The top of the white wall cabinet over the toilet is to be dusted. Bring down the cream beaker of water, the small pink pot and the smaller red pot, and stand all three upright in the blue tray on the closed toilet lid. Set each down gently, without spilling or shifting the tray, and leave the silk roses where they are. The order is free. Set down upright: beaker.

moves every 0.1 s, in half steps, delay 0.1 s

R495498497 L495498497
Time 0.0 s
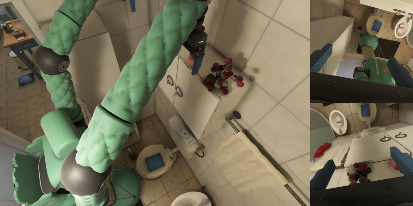C556 R524599356500600500453500589110e453605269 L466599458500600500547500412110e395604370

R496498499500502500500
R498500502502506498500e525508509
R499500506504512499500e530510502
R500500508509520498500e533510499
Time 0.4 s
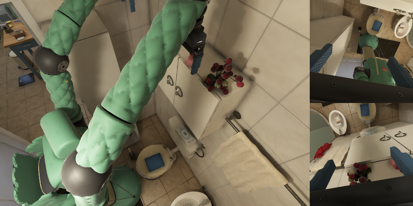C556 R524599357501600501456499590110e453605268 L466599458500600500547500412110e395604370

R501502515511530496500e534512495
R500504518513540497500e539514490
R501502523517548496500e544514487
R504504528522556494500e547516483
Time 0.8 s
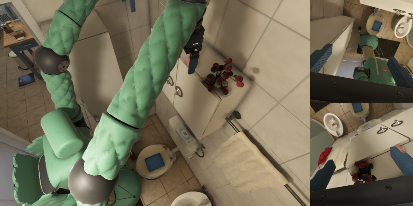C556 R525600360504600508478493597110e458606265 L466599458500600500547500412110e395604370

R504504528522560494500e547518483
R504504529524564495500e544518485 L496498499
R506504530524564493500e541518488
R505504532524566493500e542518493
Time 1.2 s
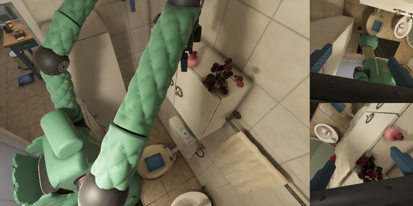C556 R527601367517596521526475593110e466609257 L466599457500600500547500412110e395604370

R505504532524566495500e543518499
R505506532525564497500e544518503
R505512532527564498500e550522507
R503512531527564500497e551526509
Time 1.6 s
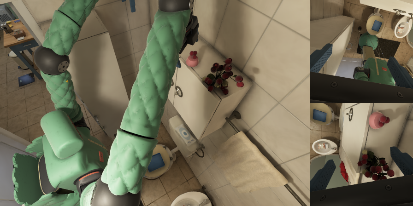C556 R529603374531591526564460566110e473613255 L466599457500600500547500412110e395604370

R503516531530564504500e555528512
R505520532533562507495e541522511
R505522532533560507500e535520510
R502524531535558510500e527516510
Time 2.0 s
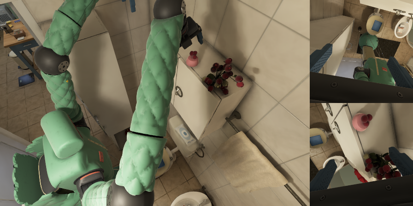C556 R531607380539587530584453527105e479616255 L466599457500600500547500411110e395604370

R502526531538556512500e515508505
R502528529540554513495e520512502
R500528529540554513500e526514504
R504530529542556513500e517510508
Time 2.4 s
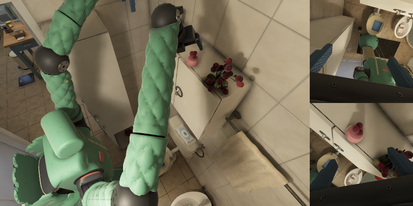C556 R532614387546581536588462473100e483618253 L466599457500600500547500412110e395604370

R506528530540554513500e518510512
R504528529538552512496e521512515
R502526527536548512500
R501524525532544511500
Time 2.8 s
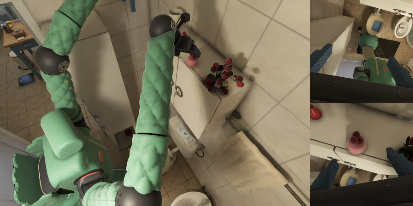C556 R534620393554575539573482434096e484619253 L466599457500600500547500412110e395604370

R498520520527536508500e502500519
R497514516521528507500e521512519
R498510510515520505500e529516518
R501506504509512504500
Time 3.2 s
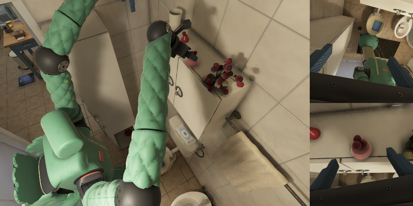C556 R535624397558571539557498418096e484619255 L466599458500600500547500412110e395604370

R500502502506506501500
hold
hold
hold
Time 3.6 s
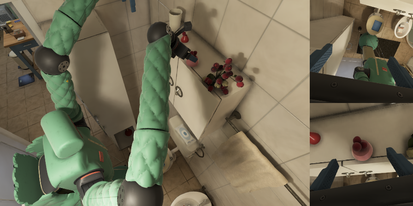C556 R535624397559571539555500417096e485619255 L466599457500600500547500411110e395604370

R494498499
hold
hold
R494498499
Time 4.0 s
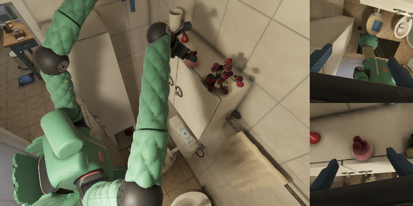C556 R535624397559571539555500417096e485619255 L466599457500600500547500412110e395604370

hold
R494496499
hold
hold
R500506502
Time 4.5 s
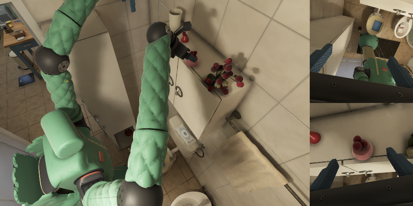C556 R535624397559571539555500417096e484619255 L466599458500600500547500412110e395604370

R505516505
R515532514
R524544520
R528552522
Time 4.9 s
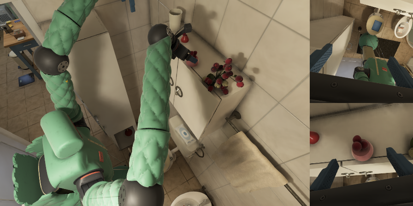C556 R536628399559571539555500417096e486620256 L466599457500600500547500412110e395604370

R526550522
R517540514
R510532508e515510517
R503522503
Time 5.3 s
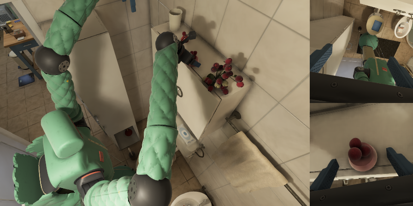C556 R543639403559571539555500417096e491623258 L467599458500600500547500411110e395604370

R500514502
R498506500
hold
hold
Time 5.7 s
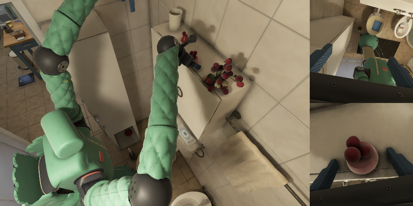C556 R544642404559570539555500417096e491623259 L466598457500600500547500412110e395604370

R500500500
R500496500500500502460
R498494500500500500460
R498494500500500500460
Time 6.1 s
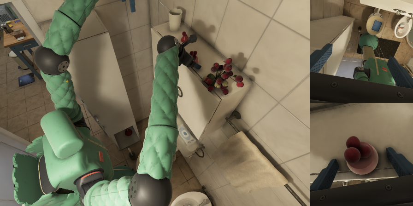C556 R544642404559571539555500417090e491623259 L466599458500600500547500412110e395604370

R494496499500500500460
R494496499500500500460
R494496499500500500490
R494496499500500500490
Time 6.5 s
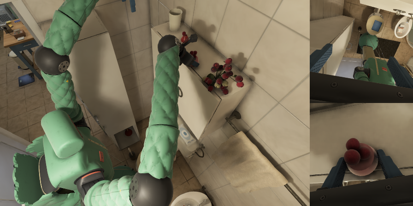C556 R544641404559571539555500417062e491623259 L466599457500600500547500412110e395604370

R496498499500500500490
hold
hold
hold
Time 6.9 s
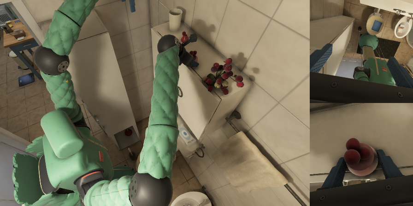C556 R544641404559571539555500417062e491623259 L466599457500600500547500412110e395604370

hold
R495496497
hold
hold
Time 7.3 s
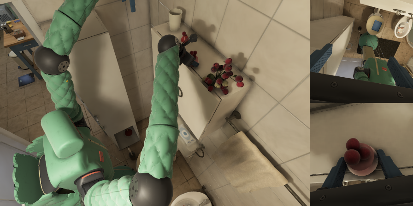C556 R544641404559571539555500417062e491623259 L466599458500600500547500412110e395604370

hold
hold
R498496500
hold
hold
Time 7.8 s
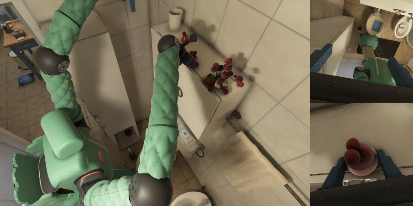C556 R544641404559571539555500417062e491623259 L466599457500600500547500412110e395604370

hold
hold
R495488497
R497478497
R494462499
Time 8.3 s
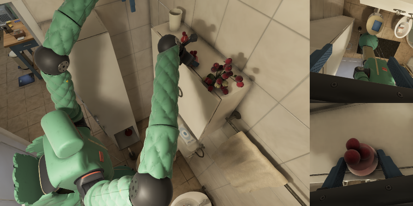C556 R544641404559571539555500417062e491623259 L466599457500600500547500412110e395604370

R494454499
R493456496
R491472496
R493484496
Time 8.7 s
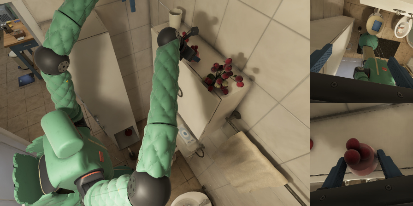C556 R544632404559571539555500417062e490622260 L466599458500600500547500412110e395604370

hold
hold
hold
hold
R492498500500498498500
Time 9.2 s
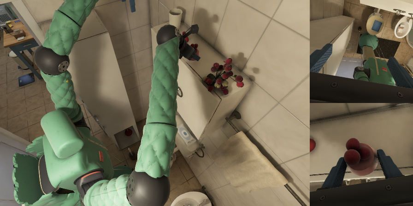C556 R543631403559571539555500417062e489622260 L466599458500600500547500412110e395604370

R484498499502494498500
R474496498505488497500
R467496499507482497500
R457496499507474495500
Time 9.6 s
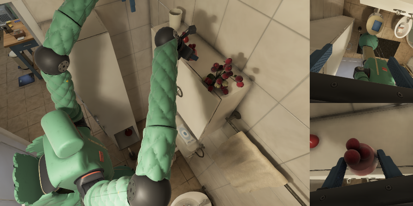C556 R540631404557569544560501420062e490622258 L466599458500600500547500412110e395604370

R447498499509468496500e528522467
R441496498511466494500
R437496497513462495500
R437496499513462495500
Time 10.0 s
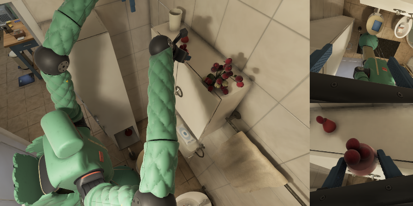C556 R530631404549564560576503435062e493625250 L466599457500600500547500412110e395604370

R437498499511462494500
R436502501512462492500
R436506501512462492500
R433514500513460495500e548550478
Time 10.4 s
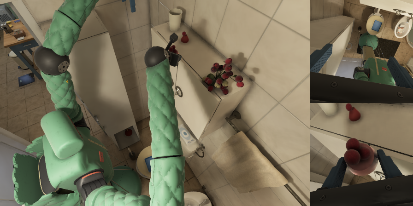C556 R516632404531555578592503461062e503635239 L466599457500600500547500412110e395604370

R431522499513462495500e549552482
R431540497513462495500e555560483
R435556496511464494500
R445584498511470494500
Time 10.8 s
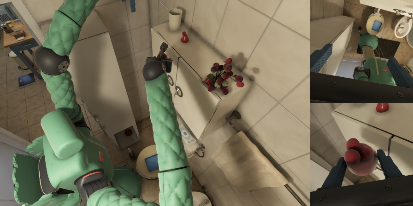C556 R503640403511546588599501487062e511645234 L466599457500600500547500412110e395604370

R461600500509480496500
R475612501504488499500e533544489
R485612501502494500500
R488610499502498500500
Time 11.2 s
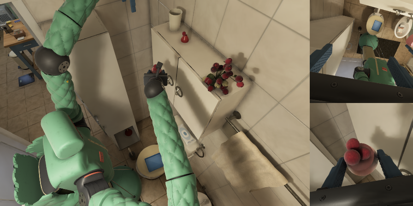C556 R498662403503542591600500497062e517653230 L467599457500600500547500411110e395604370

R490614500e516520499
R492612500
R492614500502500500500
R494616499
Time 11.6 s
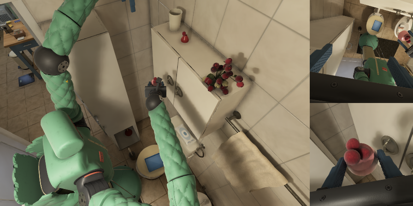C556 R497683403502541591600500497062e518655229 L466599457500600500547500412110e395604370

R496616499e545558520
R496614501502500500500e552574524
R494616501e560592525
R494612501e560604525
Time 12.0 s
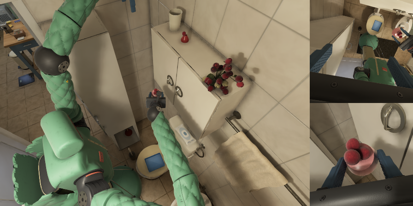C556 R497707402502539592600501498062e526666231 L467599457500600500547500411110e395604370

R492612500502500498500e558610525
R492612500e552612524
R492612500e546614522
R494616501e541618519
